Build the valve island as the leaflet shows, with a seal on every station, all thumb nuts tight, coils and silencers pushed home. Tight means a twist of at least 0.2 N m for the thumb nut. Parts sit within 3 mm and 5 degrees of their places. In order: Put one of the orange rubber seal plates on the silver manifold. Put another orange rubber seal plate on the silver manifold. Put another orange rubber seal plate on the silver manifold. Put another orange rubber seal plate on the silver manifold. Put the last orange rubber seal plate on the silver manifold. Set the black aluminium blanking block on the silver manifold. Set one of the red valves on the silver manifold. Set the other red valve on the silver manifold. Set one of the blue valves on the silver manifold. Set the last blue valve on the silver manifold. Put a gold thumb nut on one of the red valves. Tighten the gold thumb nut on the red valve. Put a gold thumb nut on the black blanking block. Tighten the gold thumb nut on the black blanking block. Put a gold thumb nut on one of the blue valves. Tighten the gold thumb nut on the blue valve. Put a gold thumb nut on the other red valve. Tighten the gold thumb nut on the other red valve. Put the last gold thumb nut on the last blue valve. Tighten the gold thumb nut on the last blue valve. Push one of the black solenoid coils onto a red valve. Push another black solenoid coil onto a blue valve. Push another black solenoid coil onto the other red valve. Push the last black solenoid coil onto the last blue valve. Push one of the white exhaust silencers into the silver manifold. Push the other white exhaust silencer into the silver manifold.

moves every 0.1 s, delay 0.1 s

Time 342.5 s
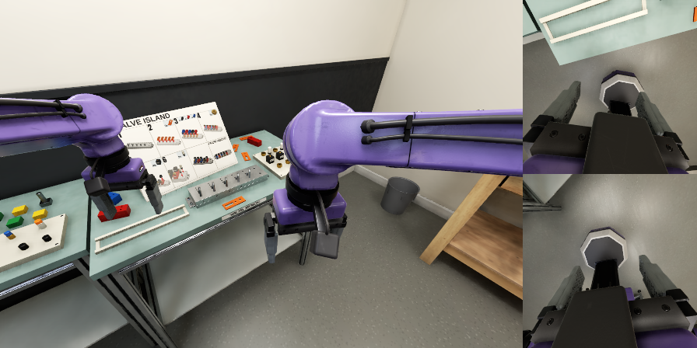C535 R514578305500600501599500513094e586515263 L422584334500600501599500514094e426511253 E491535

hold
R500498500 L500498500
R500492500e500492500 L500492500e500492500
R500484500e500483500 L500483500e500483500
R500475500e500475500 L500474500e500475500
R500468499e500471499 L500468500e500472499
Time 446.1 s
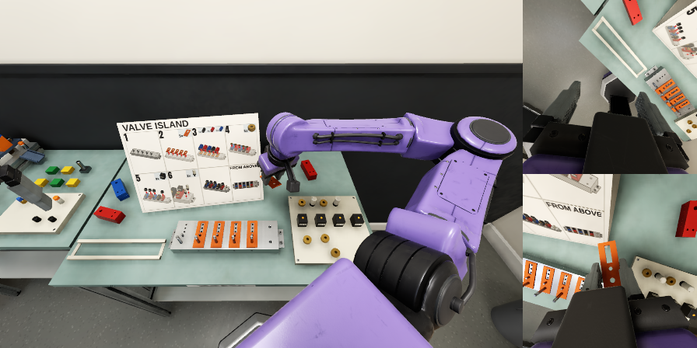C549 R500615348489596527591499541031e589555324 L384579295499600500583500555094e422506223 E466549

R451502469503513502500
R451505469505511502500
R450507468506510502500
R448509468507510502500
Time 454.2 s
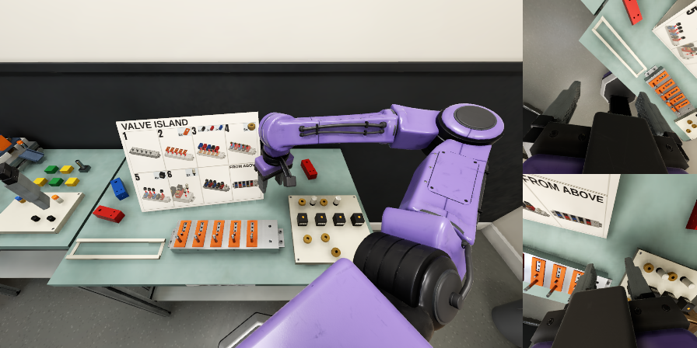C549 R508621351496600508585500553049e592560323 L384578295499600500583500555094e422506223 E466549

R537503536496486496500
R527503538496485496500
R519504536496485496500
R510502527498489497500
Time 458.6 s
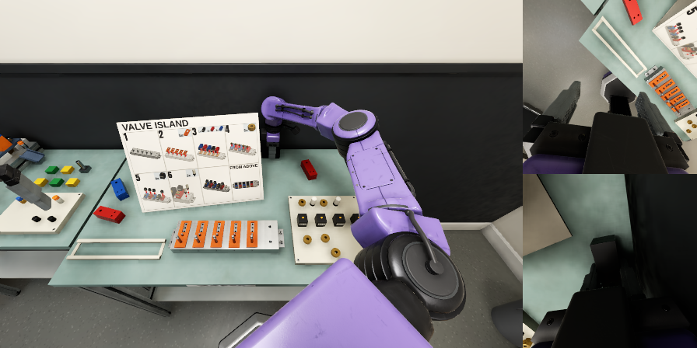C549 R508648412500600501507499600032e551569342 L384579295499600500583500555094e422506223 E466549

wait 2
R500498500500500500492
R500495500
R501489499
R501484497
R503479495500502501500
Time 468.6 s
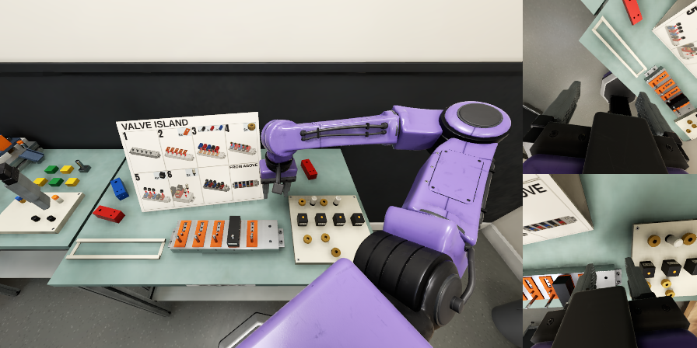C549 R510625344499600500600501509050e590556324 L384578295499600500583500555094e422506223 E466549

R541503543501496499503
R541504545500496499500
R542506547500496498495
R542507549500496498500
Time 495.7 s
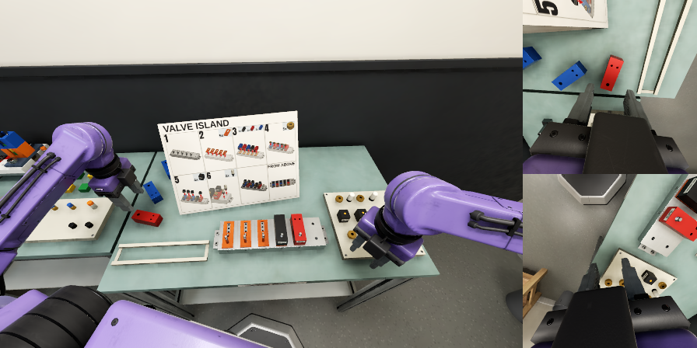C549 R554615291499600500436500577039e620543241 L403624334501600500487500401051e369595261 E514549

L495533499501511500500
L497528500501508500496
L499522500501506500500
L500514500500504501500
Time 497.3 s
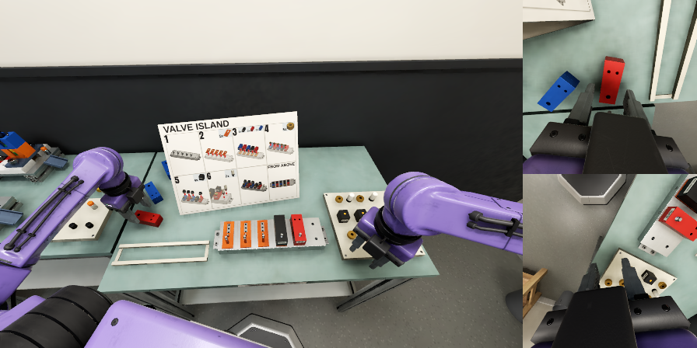C549 R554615291499600500436500577039e620543241 L401640334501600500476500403050e371602257 E514549

L500521500
L501518500
L501514500
L501510500
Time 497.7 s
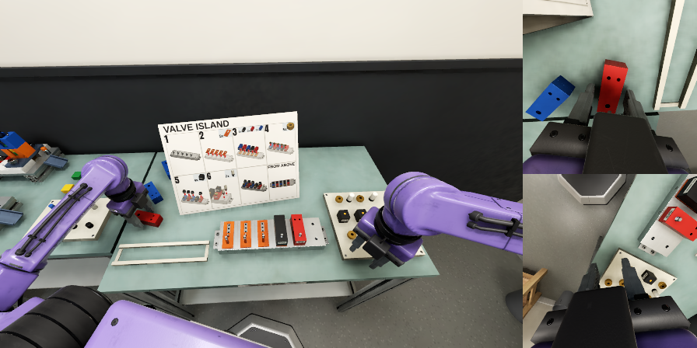C549 R554615291499600500436500577039e620543241 L401646334500600500477500403050e373605256 E514549

L500507499
hold
hold
hold
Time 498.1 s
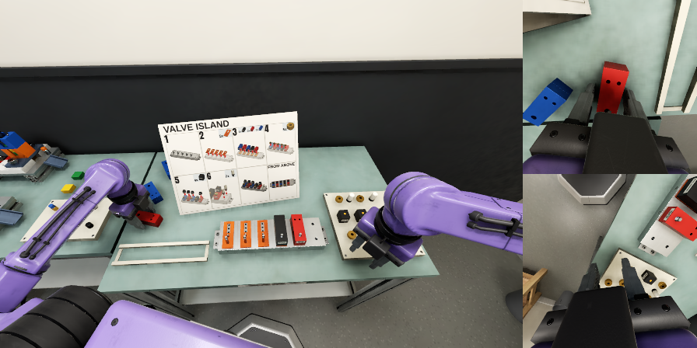C549 R554615291499600500436500577039e620543241 L401648334500600500477500403050e373606255 E514549

hold
L500500500500500500492
hold
L500500500500500500492
hold
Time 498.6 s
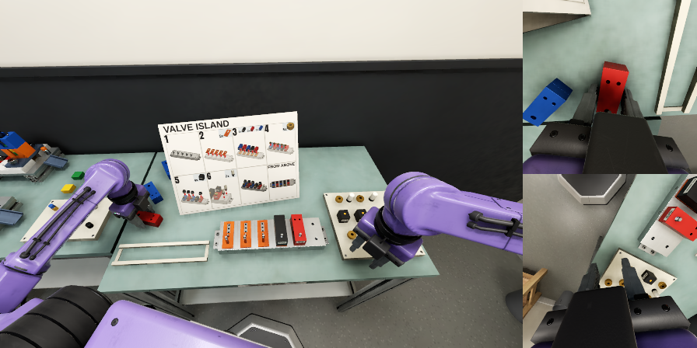C549 R554615291499600500436500577039e620543241 L401648334500600500477500403033e373606255 E514549

L500500500500500500492
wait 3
L500500500500500500492
hold
hold
L500494500
L501488500e498498501
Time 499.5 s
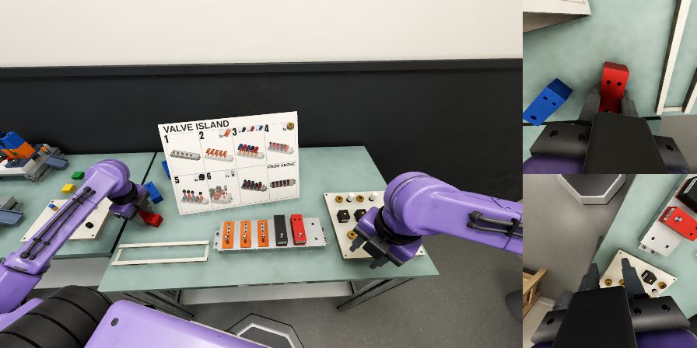C549 R554615291499600500436500577039e620543241 L401648334500600500477500403032e373606255 E514549

L501480499
L500475497
L501473496500496500500
L503474495500491500500
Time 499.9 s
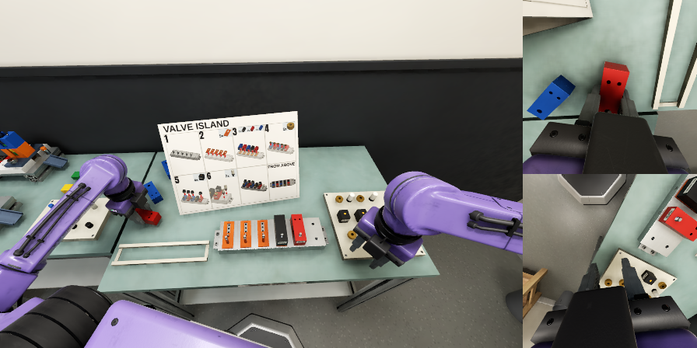C549 R554615291499600500436500577039e620543241 L401642333500600500478500403032e372603256 E514549

L508477494500485500500
L513479492500481500500
L519481491500479500500
L523482490500478500500
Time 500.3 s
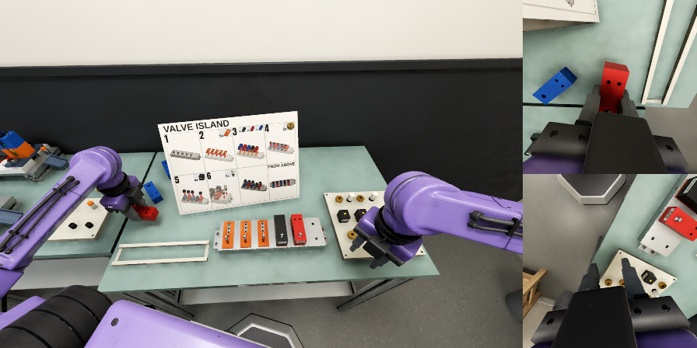C549 R554615291499600500436500577039e620543241 L404634331500600501494501400032e369597256 E514549

L527484490499478499500
L529485491499477499500e496484511
L530487492499477499500
L530489493500477500500
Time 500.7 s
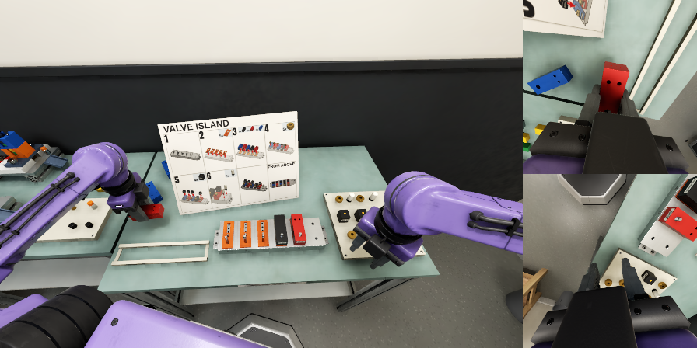C549 R554615291500600500436500577039e620543241 L411630329500600501516500401032e368593258 E514549

L529491493500477500500
L529492494500477500500
L530493495500477499500
L531494497500477500500
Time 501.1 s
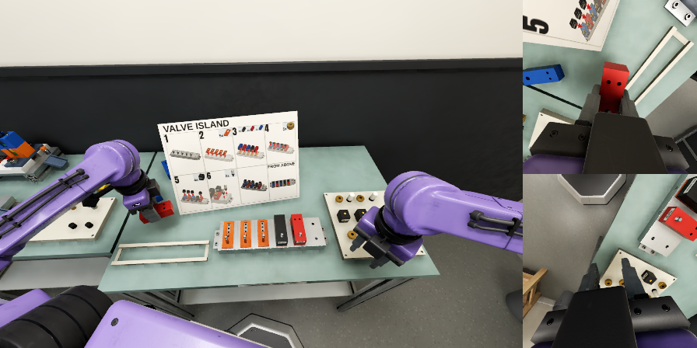C549 R554615291500600500436500577039e620543241 L421626326500600500544500410032e367585264 E514549

L532495497500477500500
L532495497500477500500
L533495497500478499500
L534495497500478499500
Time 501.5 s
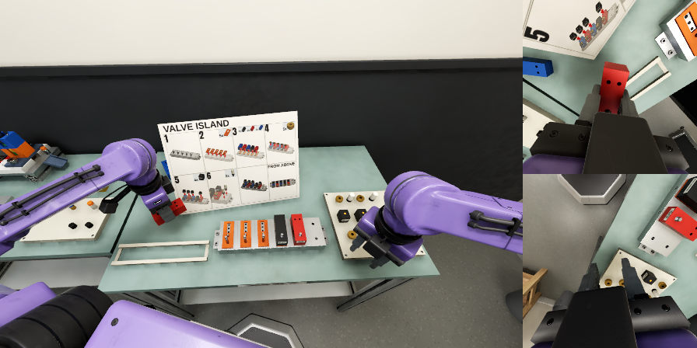C549 R554615291500600500436500577039e620543241 L431625325499600500565501424032e368577272 E514549

L536496496500478499500
L537497495500477499500
L539498494500477500500
L542498494501477500500
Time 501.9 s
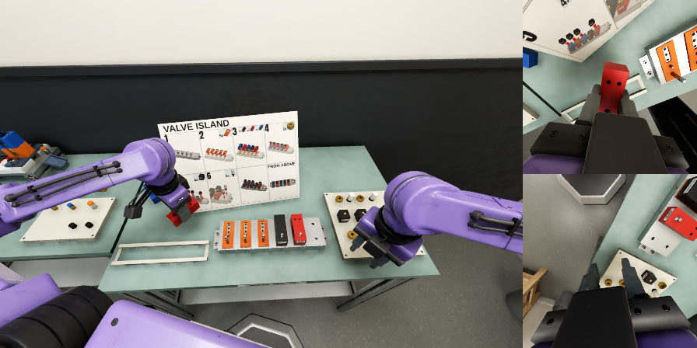C549 R554615291500600500436500577039e620543241 L443624324500600500582500443032e372567282 E514549

L550498492501477500500
L558497490500477499500
L565498488500477499500
L568500487500477499500e559457544
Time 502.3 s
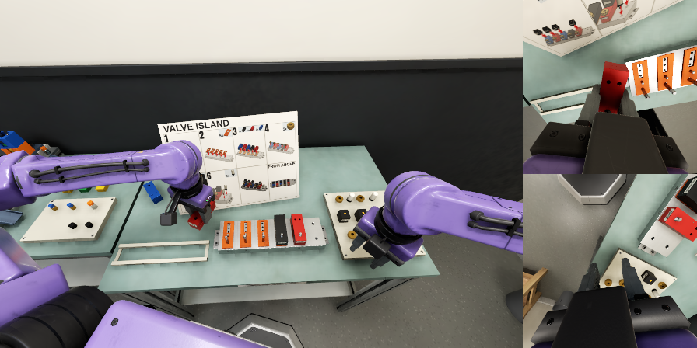C549 R554615291500600500436500577039e620543241 L459623321499600501594501466032e384552296 E514549

L565501486500477499500
L559501487500478498500
L544501490500481498500
L529502494501484499500e529488513
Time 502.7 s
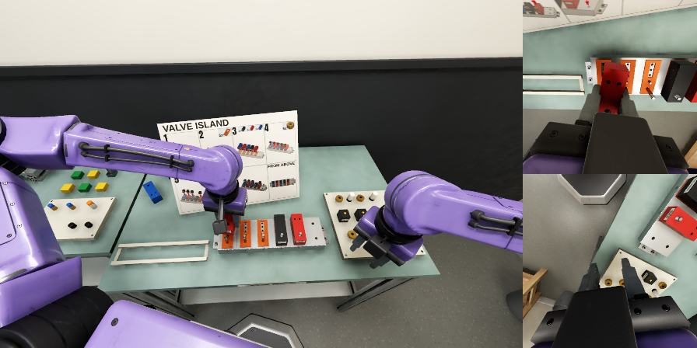C549 R554615291500600500436500577039e620543241 L478623316499600500600501491032e403540306 E514549

L514505497500489499500
L505508499
L501508500
L500507500
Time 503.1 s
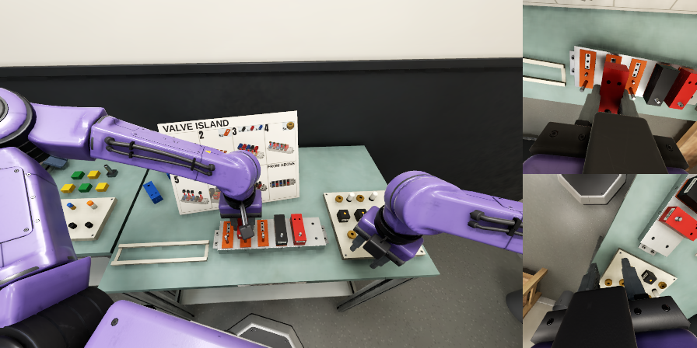C549 R554615291499600500436500577039e620543241 L484625315500600500600500503032e407540309 E514549

hold
hold
hold
L500500500
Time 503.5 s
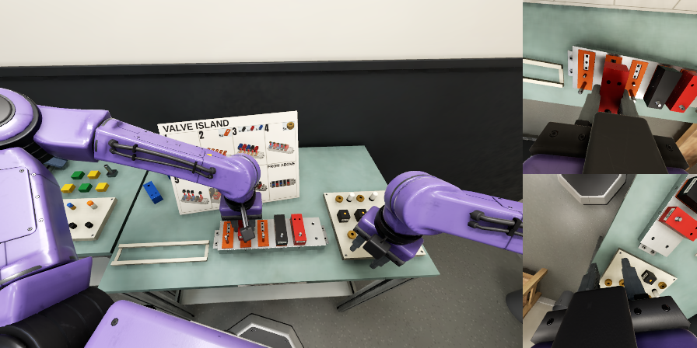C549 R554615291499600500436500577039e620543241 L484627315500600500600500503032e407541309 E514549

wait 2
L500502500
L500505499
L500507499
L501508499
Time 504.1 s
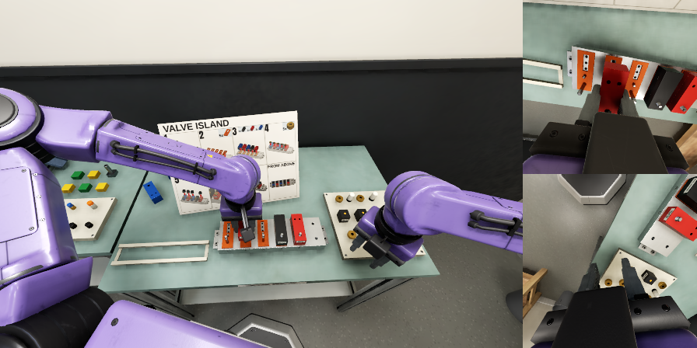C549 R554615291499600500436500577039e620543241 L484628315500600500600500503032e408541310 E514549

L501507499
L501505499
L501503499
hold
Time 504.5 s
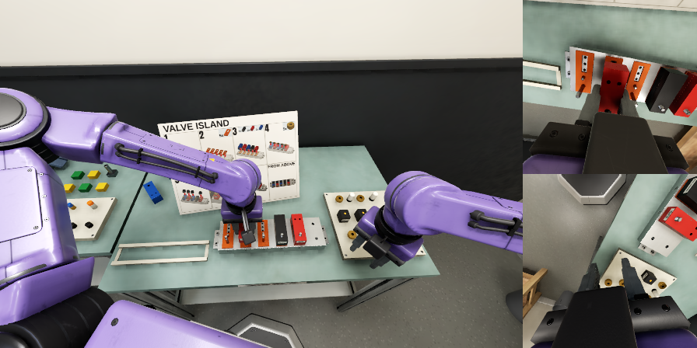C549 R554615291500600500436500577039e620543241 L484630315500600500600500503032e408542310 E514549

hold
hold
L501504499
L501508499
L501512498
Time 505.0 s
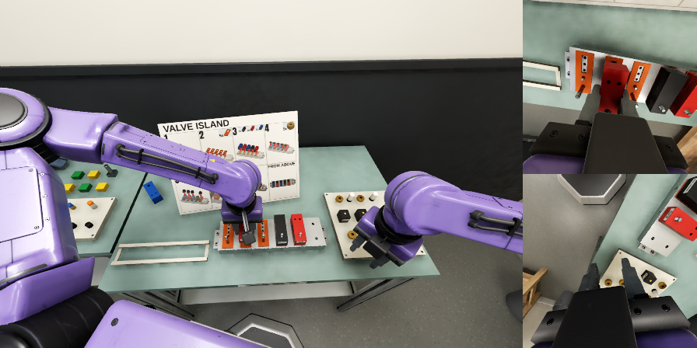C549 R554615291500600500436500577039e620543241 L484631315500600501600500503032e409542311 E514549

L501514498
L501513498
L501511498e502508505
L501509498
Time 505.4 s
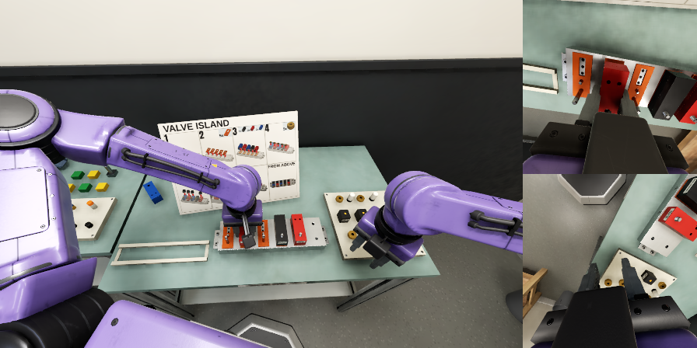C549 R554615291500600500436500577039e620543241 L484635315499600501600501503032e410544312 E514549

L501507498
L501506498
L501505499
hold
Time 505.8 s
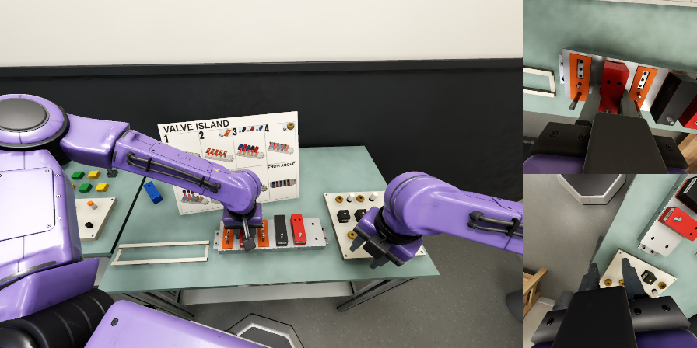C549 R554615291500600500436500577039e620543241 L484638315500600500600500503032e410545313 E514549

hold
hold
hold
L501501499500500500515
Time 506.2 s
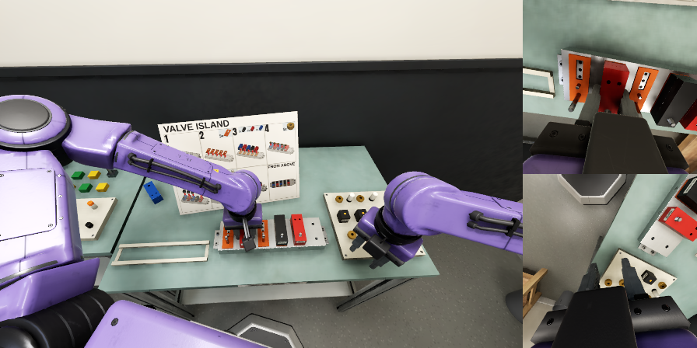C549 R554615291500600500436500577039e620543241 L484639315500600500600500503032e410546313 E514549

L501501499500500500510
hold
hold
hold
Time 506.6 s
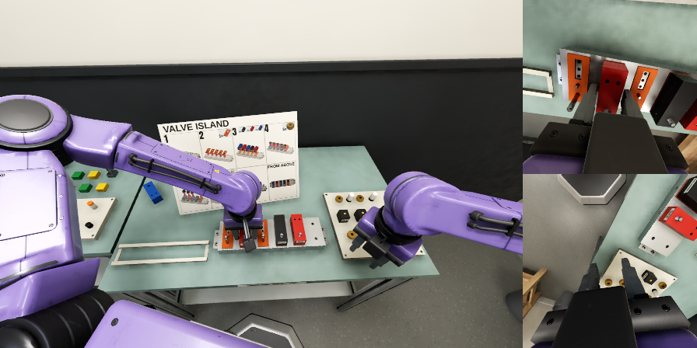C549 R554615291499600500436500577039e620543241 L484639315500600500600500503042e410546313 E514549

hold
L500493499
L499484499
L499474500
L499468500e490488489
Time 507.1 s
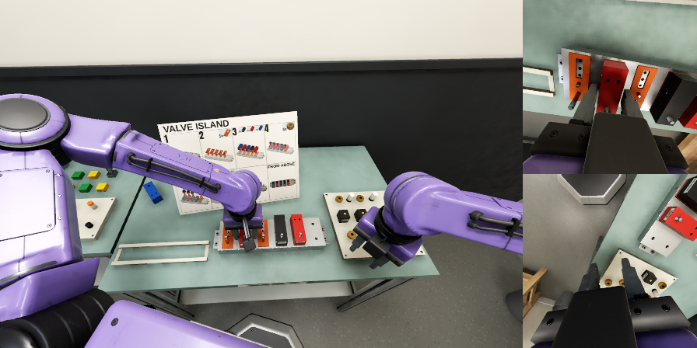C549 R554615291499600500436500577039e620543241 L484636314500600501600500503042e409543312 E514549

L499469501500503500500
L496475501500508500506
L489483504500515500500
L480489506500520500500
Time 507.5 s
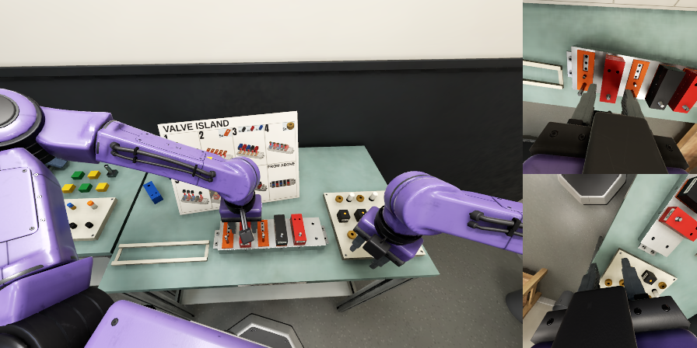C549 R554615291499600500436500577039e620543241 L483627315500600501600500498048e405541308 E514549

L470492508500523500500e466516485
L461493510500525501500
L453494511500525501500
L449495511500525501504
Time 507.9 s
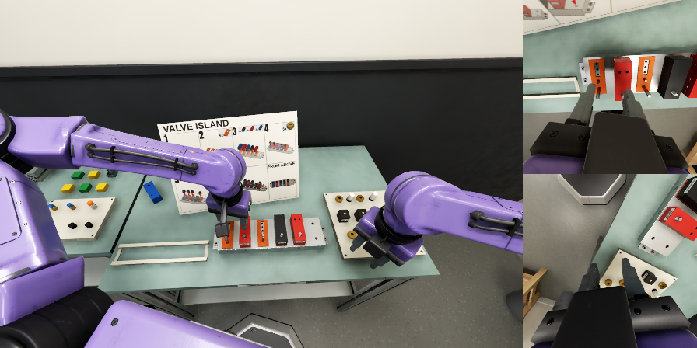C549 R554615291499600500436500577039e620543241 L474624318500600501596500473048e393547302 E514549

L448497512500525500500e453535465
L448498512500526501500
L452499512500526501500
L456500511500525501500
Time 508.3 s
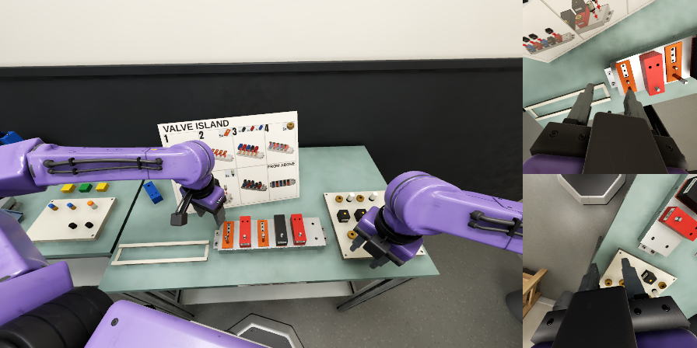C549 R554615291499600500436500577039e620543241 L457623322501600501585500447052e378558291 E514549

L459501510500525501500
L461501509500525501503
L462501507500526501500
L463501506500526501495
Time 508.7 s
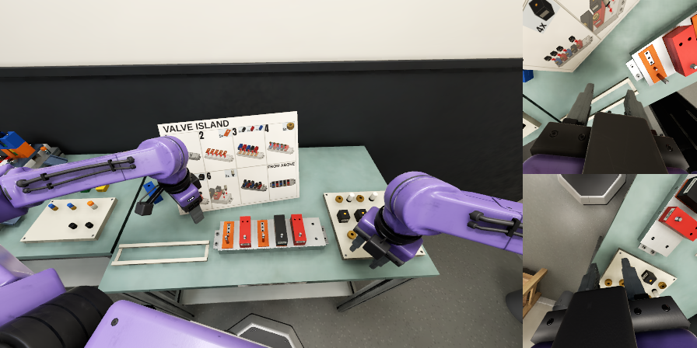C549 R554615291499600500436500577039e620543241 L444623325501600501566500425055e371568281 E514549

L463502505500525501500
L463503505500525501500
L464503506500525501500
L465503507500525501500
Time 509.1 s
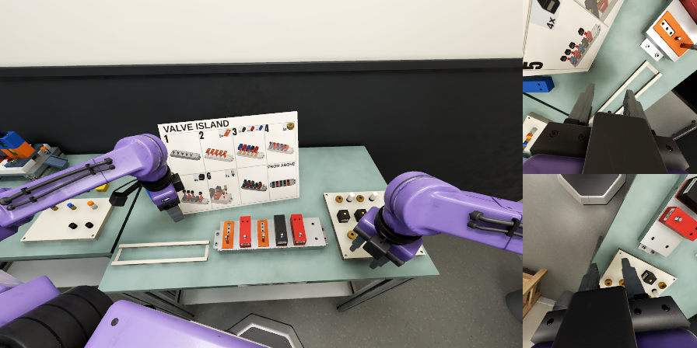C549 R554615291499600500436500577039e620543241 L433623327501600500543500410050e368577272 E514549

L466504508500525501500
L467505510501525501500
L469506511500525500500
L470506513500525500500
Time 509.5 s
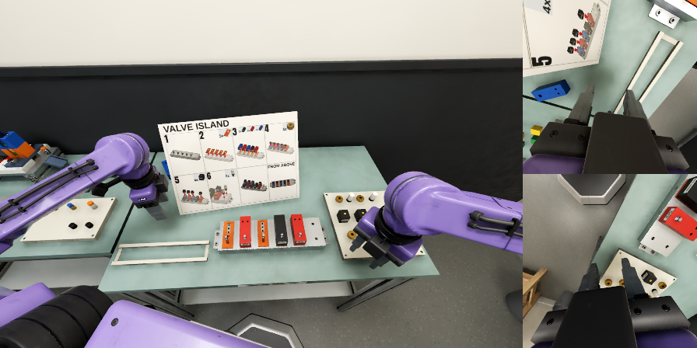C549 R554615291499600500436500577039e620543241 L424624330501600500519500402050e367582268 E514549

L470506518500525500500
L468506524501526501500
L467506529501526501500
L467506532500525501500
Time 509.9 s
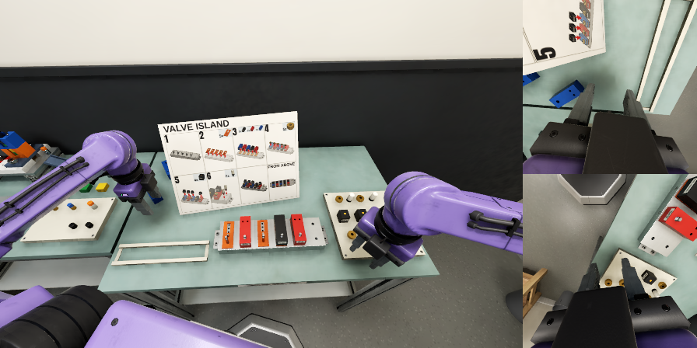C549 R554615291499600500436500577039e620543241 L413627336501600500487500401050e367584266 E514549

L469506535500525500500
L472507536500525500500
L476509536501525500500
L479509536501525500500
